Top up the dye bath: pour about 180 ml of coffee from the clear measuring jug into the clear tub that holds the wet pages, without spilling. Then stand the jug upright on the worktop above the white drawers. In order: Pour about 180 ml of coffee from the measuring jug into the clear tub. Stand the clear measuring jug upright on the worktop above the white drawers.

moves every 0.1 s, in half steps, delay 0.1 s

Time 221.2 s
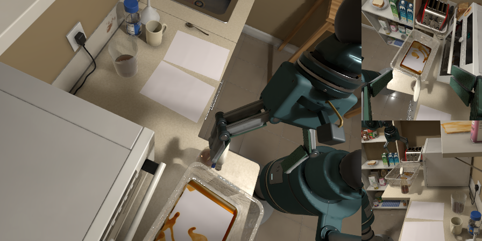C568 R549606270479587456403485517164e719516260

hold
R497502507501500503500
R491506518503498508500
R481512535506496516500
R471520551509492522500
R462530570516490527500
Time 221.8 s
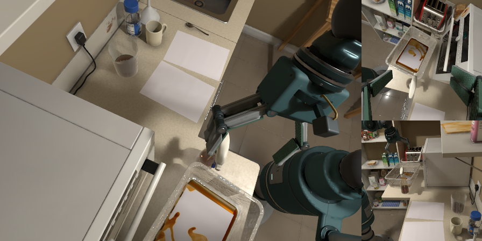C568 R545609277471586458404474512164e718516257

R452538586522486533497
R447544597528484535500
R442548603535482534500
R445552602538482531500
R445554602542482529500
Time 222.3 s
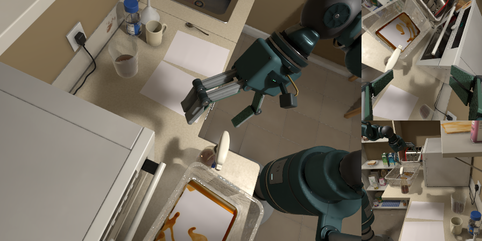C568 R531622304451582471417445486161e705513257

R446554603543482525500
R446556603543482521497
R446558603545482517500
R449558602547482513506
R451558603546484511500
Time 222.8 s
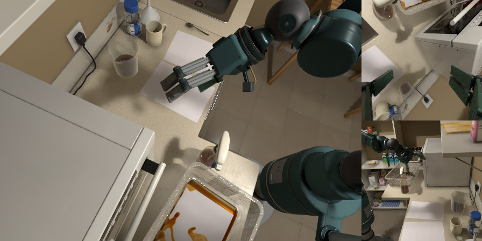C568 R516638332438578489437443448159e685509266

R451558603545482508507
R454558602546482506500
R454560602545482504500
R454560602544482501500
R454562602545482499497
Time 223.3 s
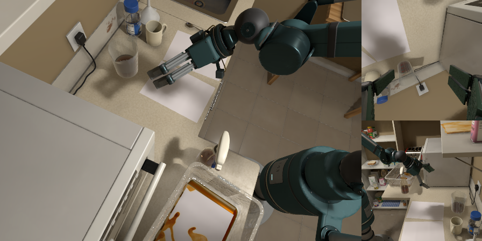C568 R503654361433574507454466418156e660509282

R454560596544480496500
R453560593542480496500
R458556580537482496500
R463548560531484495500
R470536539525488494500
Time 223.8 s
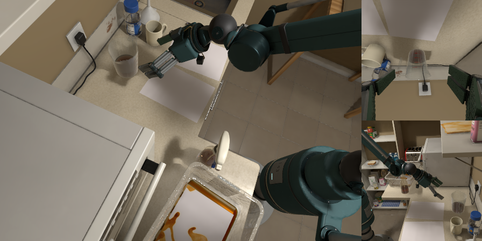C568 R491670383431570518473498404153e637516300

R478526523516492494503
R487514509508496497500
hold
hold
R500500500501500498496
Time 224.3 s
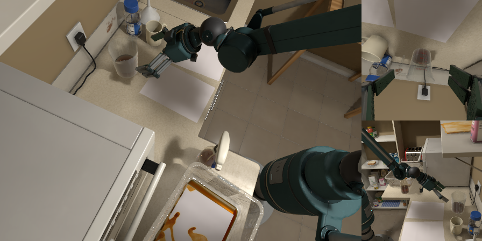C568 R488674387432570521477506403156e633518303

hold
hold
R498500499499502502478
R491508500
R482518505
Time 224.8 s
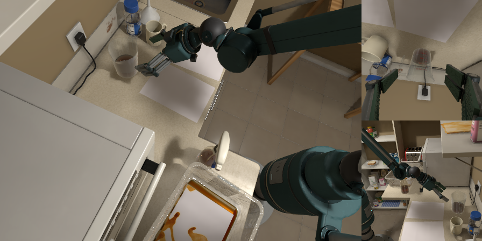C568 R487674386432570521476506403134e632518303

R471530510501502498500
R461538512501506498500
R450550516500506500500
R445558518500506500500
R445560518
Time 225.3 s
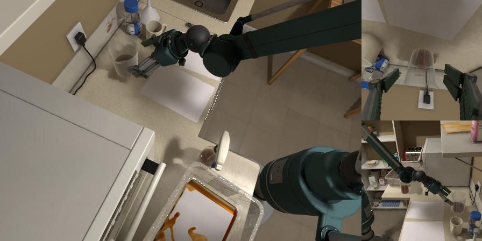C568 R477685390433570524473507404134e621523309

R447556519
R454548518
R461538512
R474526508
R484518506
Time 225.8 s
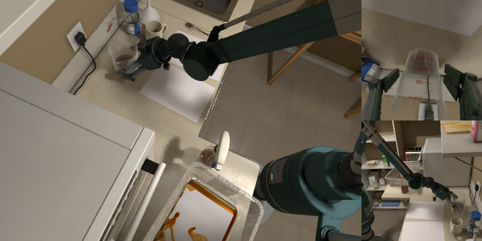C568 R463699395433570525472507404134e603535318

R492508503
hold
hold
R502500501498500499460
R500500500500500500460
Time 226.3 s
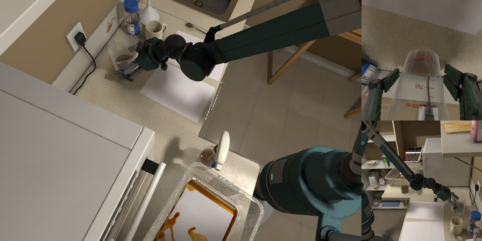C568 R462700395434571524472506404134e602536319

R500500500500500500460
hold
R500500500500500500460
R500500500500500500490
R500498500500500500490
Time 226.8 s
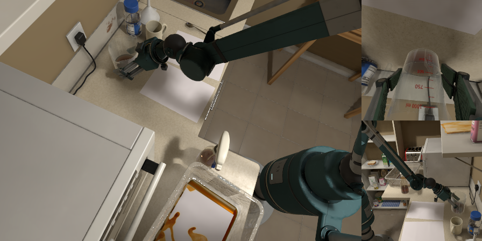C568 R462700395434571525472506404115e602536319

R500492500500500500490
R500482500
R501468498
R501458498
R503452499
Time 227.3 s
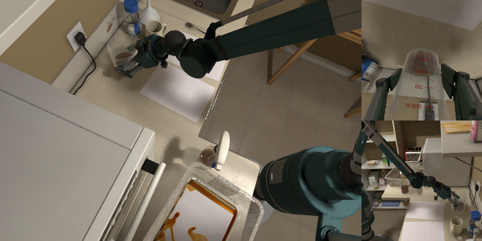C568 R462694395434571524472506404115e605533317

R502454501
R500466500
R500478500
hold
hold
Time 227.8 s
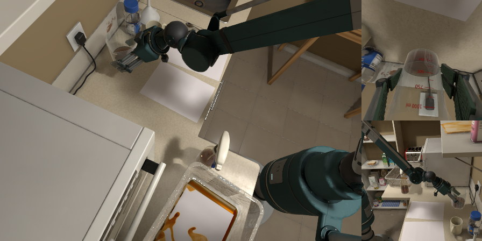C568 R462686395434571524472506404115e610530314

R500498500
hold
hold
R506494492
R511488481502498501500
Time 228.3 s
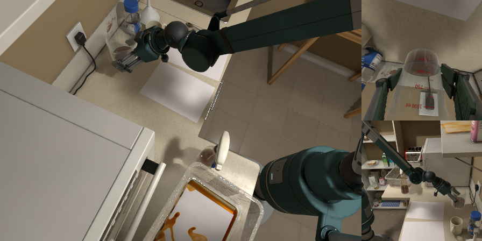C568 R462686394434571524472506404115e610530314

R519482469
R524478463500496500500
R534468452
R540460444500494500500
R545452433500494500500
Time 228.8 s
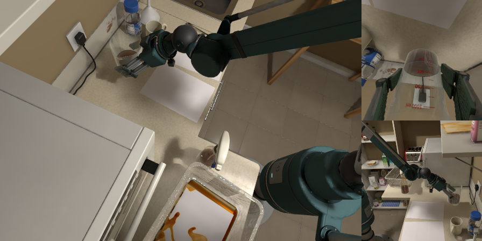C568 R470679383433570523475507403115e620523305

R547448429500492500500
R549444426500492500500
R550442427499492502500
R549440426499492502500
R549440426499492502500
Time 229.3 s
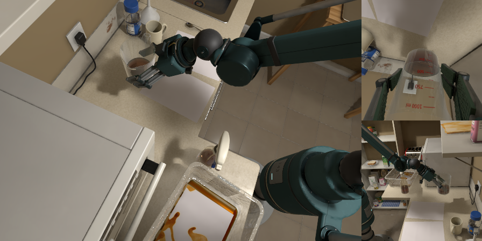C568 R484663362432571519481508402115e642513290

R549440426499490502500
R550440428499490502500
R548440428499490502500
R547440425499490502500
R549440426499490502500
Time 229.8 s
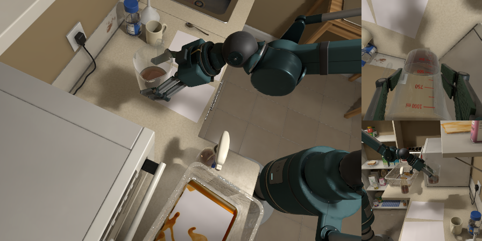C568 R498647342431571513489508401115e670509274

R547442425498490504500
R545442424498490504500
R546442422499488502500
R544444421499488502500
R545448420498486504500
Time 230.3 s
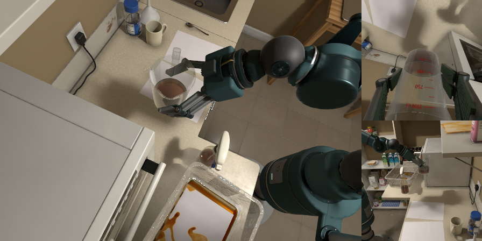C568 R511631320431572507498508400115e699511263

R544452417498486504500
R543452414496486503500
R542456412499486502500
R540462411501484503500
R540470406505484503500
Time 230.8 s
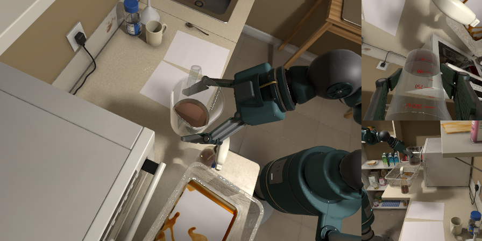C568 R523619296430571500509510401115e726518260

R538478403508482502500
R532488405512482503500
R528498409513482504500
R523510414514480502500
R516524419517480501500
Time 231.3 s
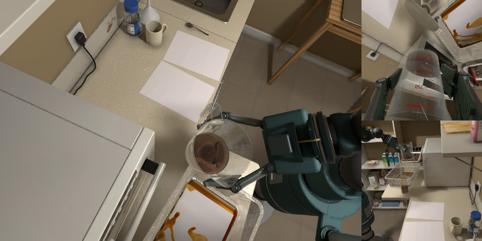C568 R532618271428570501522525406115e742525274

R513534422517482501500
R509542425520482505500
R503554428522482506500
R498568435524482505500
R494576442527482504500
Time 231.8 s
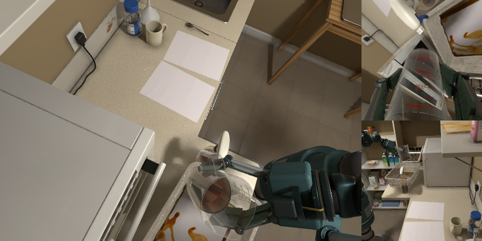C568 R534630253424564506532545417115e737523288

R493578455527484504500
R492574465526486506500
R491568476524488505500
R492562485523490502500
R493556492523490502500
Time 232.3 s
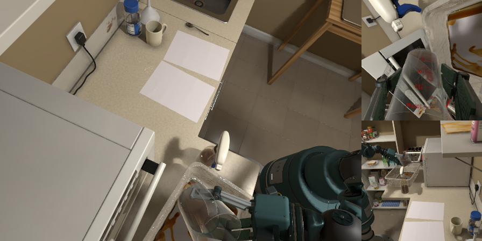C568 R532653243416553512535571439115e700511285

R496546500522492504500
R497538505522496506500
R500528509518498504500
R499516511514498502500
R502506510510498502500
